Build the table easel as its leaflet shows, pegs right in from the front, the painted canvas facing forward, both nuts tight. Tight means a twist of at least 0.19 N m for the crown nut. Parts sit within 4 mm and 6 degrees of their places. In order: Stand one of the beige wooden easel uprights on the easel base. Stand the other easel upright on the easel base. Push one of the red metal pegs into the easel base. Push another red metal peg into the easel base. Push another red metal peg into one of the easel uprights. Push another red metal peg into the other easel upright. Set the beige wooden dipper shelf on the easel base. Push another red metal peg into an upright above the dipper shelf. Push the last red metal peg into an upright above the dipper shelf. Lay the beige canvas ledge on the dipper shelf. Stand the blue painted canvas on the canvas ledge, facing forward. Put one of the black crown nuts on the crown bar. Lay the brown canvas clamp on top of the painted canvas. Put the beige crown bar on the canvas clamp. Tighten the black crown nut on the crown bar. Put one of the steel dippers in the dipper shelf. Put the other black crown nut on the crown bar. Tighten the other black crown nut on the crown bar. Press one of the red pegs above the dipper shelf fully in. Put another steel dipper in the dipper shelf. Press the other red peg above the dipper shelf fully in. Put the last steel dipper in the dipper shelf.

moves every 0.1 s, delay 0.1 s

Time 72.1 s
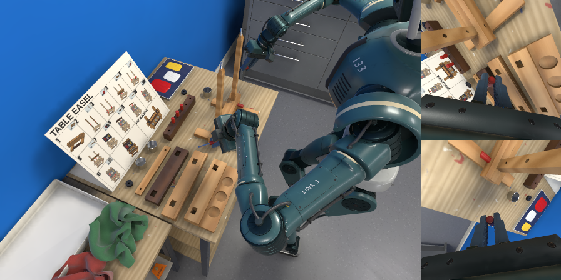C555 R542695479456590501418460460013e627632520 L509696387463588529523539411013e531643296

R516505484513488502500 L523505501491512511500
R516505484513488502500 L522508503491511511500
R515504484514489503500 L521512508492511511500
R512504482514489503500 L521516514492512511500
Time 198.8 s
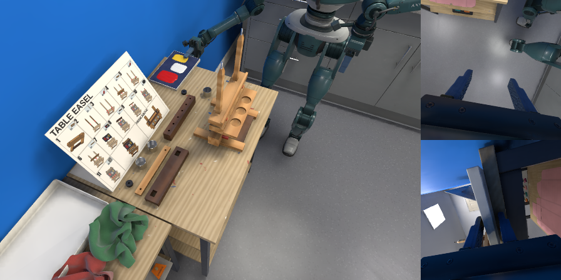C555 R474727533456499410499600500028e562691598 L626666453500600500550500587070e698589444

R500500499
hold
hold
R500500500500500500471
R500500501
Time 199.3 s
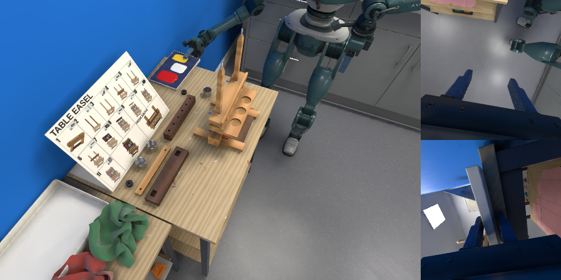C555 R474727533456500410499600500028e562691598 L626666453500600500550500587070e698589444

hold
hold
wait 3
R500499501
R500496501
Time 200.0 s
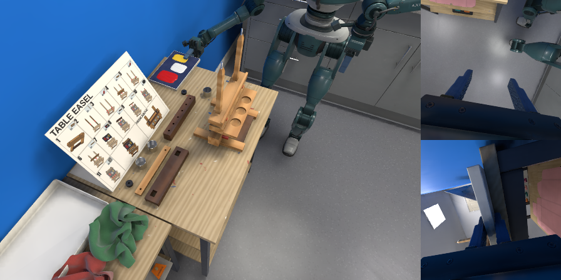C555 R474727533456499410499600500016e562691598 L626666453500600500550500587070e698589444

R501487501
R502478500500499500500
R504470499500499501500e506492519
R506465497499499502500e507490520
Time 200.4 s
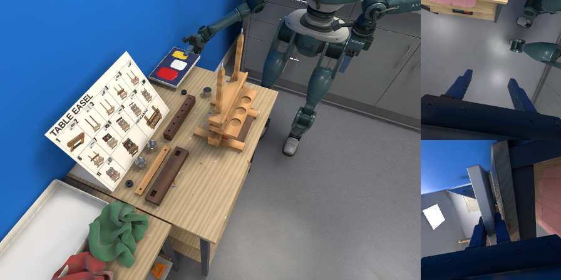C555 R475721533456501410500600501016e564690602 L626666453500600500550500587070e698589444

R509463495500498505500
R512463493501497508500
R514464493502496510500
R516466492503494512500
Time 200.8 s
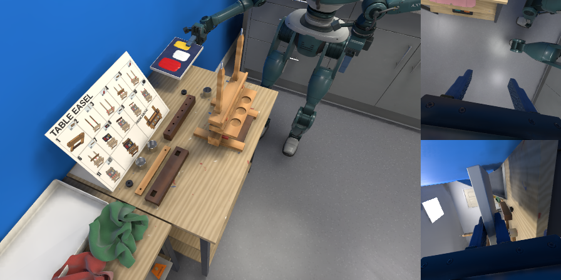C555 R479705530459499409492600503016e567686610 L626666453500600500550500587070e698589444

R517467491503493514500
R518467491503494514500
R518466491503494514500e500490514
R518466491503494514500e497488515
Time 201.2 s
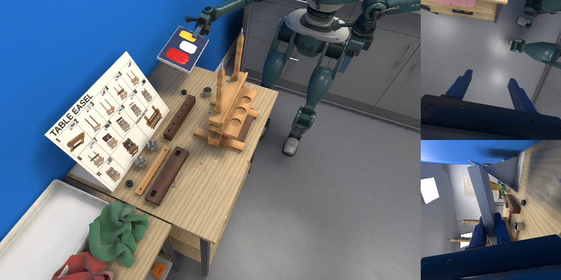C555 R487691527468498405472596507016e569682615 L626666453500600500550500587070e698589444

R517467491503494513500e496489512
R517468491504494513500e496491510
R518470491503494514500e495492509
R518473491502494514500e496493507
